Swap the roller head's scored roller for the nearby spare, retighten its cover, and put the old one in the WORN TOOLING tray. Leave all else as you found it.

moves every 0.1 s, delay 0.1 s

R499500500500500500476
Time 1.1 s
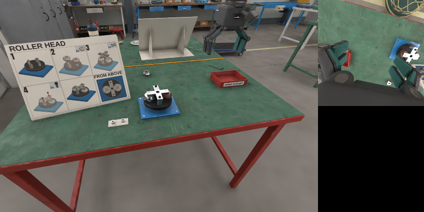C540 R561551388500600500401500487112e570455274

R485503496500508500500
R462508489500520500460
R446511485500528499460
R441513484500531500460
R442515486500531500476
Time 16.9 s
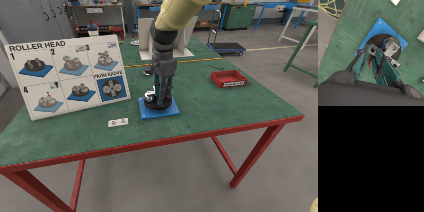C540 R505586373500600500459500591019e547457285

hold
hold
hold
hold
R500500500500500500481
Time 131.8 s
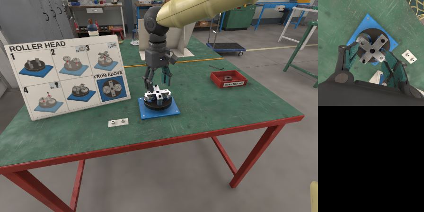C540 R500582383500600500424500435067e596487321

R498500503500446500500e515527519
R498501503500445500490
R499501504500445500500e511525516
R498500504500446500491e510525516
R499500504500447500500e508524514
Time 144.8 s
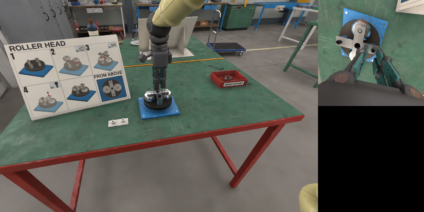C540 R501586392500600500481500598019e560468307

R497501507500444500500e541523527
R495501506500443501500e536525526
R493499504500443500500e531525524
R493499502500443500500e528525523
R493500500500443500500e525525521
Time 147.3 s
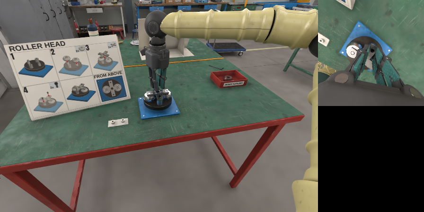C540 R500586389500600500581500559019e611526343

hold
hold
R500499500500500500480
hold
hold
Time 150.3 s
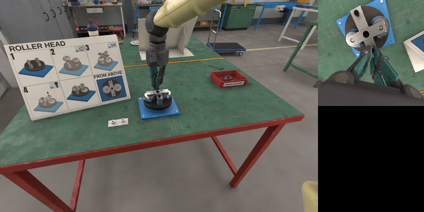C540 R500586395499600500417499556008e576477317

R503500494500557499500e460478475
R501500495499542499500
R500500498500519499500
R500500500500504500500
hold
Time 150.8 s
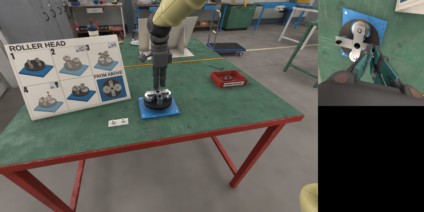C540 R502586392500600500485500599008e561468307

R500500500500499500515
R499500500500499500511
hold
hold
R500499500
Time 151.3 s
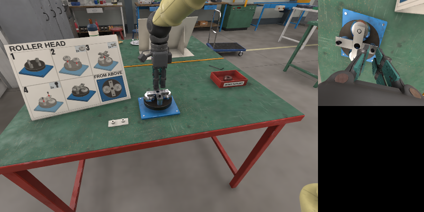C540 R501586392500600500485500599019e561468307

R499499502500485500500
R498500505500462500500e527514518
R497501506500447500500e537521525
R496500505500443500500e536523525
R493499504500443500500e532524524
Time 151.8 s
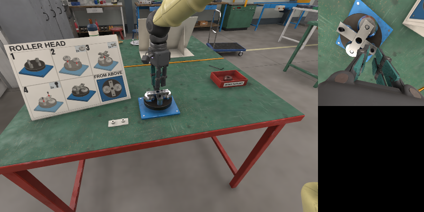C540 R500586394500600500440500580019e570473313

R493500503500443500500e528526524
R493501502500442500500e526526523
R493501500500443500500e523526521
R492500498500443500500e521525519
R493500497500443500500e519525517
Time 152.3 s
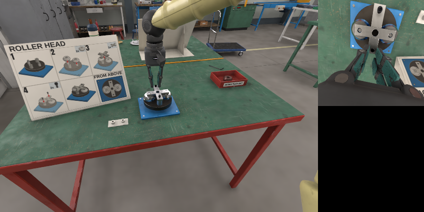C540 R497586395500600500401500484019e586487326

R494500496500443500500e518524516
R495500494499443500500e516524515
R496500493499442500500e516523513
R498500493500443500500e516522511
R500500493500444500500e515522511
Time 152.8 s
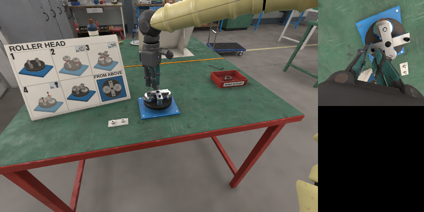C540 R494586393500600500469500405019e595500334

R501500493500445500500e515522510
R502500493500446500500e514521508
R503499494499446500500e513519507
R504499495499445500500e513520507
R505500496500447500500e513520507
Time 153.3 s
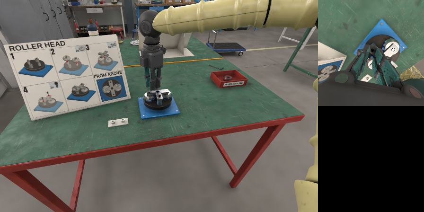C540 R495586389500600500567500426019e603512339

R506501497500448500500e512519506
R506500498500448500500e511518505
R505500499500448500500e509518505
R506500501500448500500e508519506
R506500503499449500500e507518506
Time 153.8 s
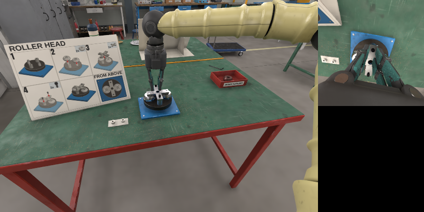C540 R498586388500600500599500517019e609522342

R504500502500466500500
R501501501500487500500
hold
R499500500
R500500500500500500481
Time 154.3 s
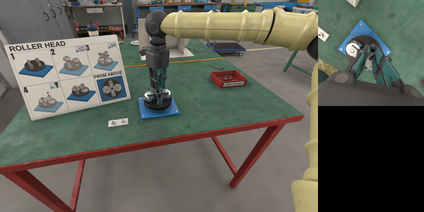C540 R500586389500600500578500563019e612527344

R500499499
hold
hold
R499500499500502500500
R498500498500517500500
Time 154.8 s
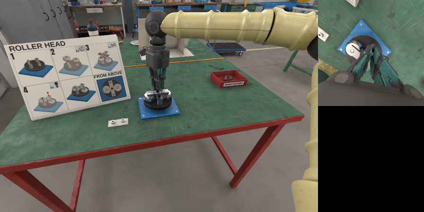C540 R500586389500600500578500563008e611527343

R496500497500537500500e495489497
R494500497500548500500e493486496
R493500498500551500500e491484496
R493501499499552500500e489482496
R493501501499552500500e489481495
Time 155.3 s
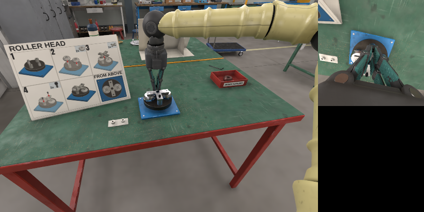C540 R498586388500600500600500501008e609521342

R493501502500553500500e488482494
R494501503500554500500e488481493
R495501504500554500500e487481493
R496501505500554500500e487480493
R497501506500555500500e486480492
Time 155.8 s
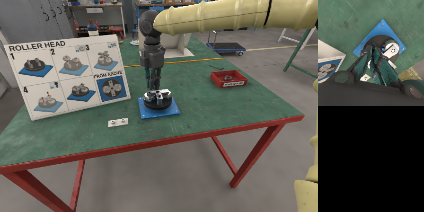C540 R495586390500600500555500416008e602510338

R499501507500555500500e486479491
R500501506500555500500e486479490
R502501506500556500500e485478489
R503501506500557499500e484477487
R504501506500557499500e483477486
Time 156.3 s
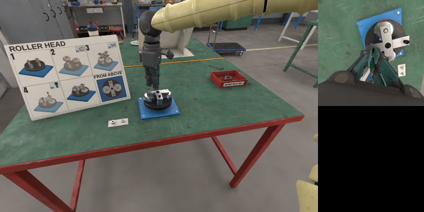C540 R494586393499600500455499411008e595499333

R505501505500557499500e482476484
R506501503501557499500e481475482
R506501502501557499500e479474481
R507501500500557499500e476473480
R507501499500557499500e474473478
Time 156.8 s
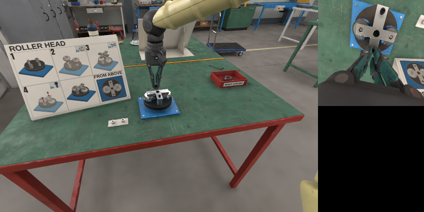C540 R498586395499600500400499499008e585486325

R506501497500557499500e470474477
R505501495500558499500e466474475
R504501494500558498500e462475475
R503501494499555498500e460478476
R501501496499537499500e471486483
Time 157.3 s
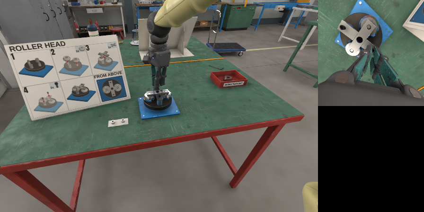C540 R501586394499600500453499588008e570472312

R500501498500514499500e487495493
hold
R500501500
R500501500500499499515
R500501500500499499511
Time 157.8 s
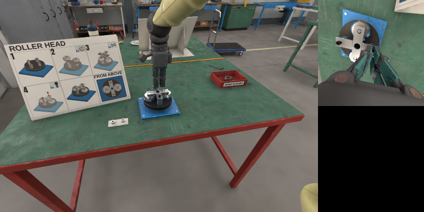C540 R501586392500600500485500599008e562469308

hold
hold
R499499500500498500500
R499499502500480500500
R498500505500457500500e531516520
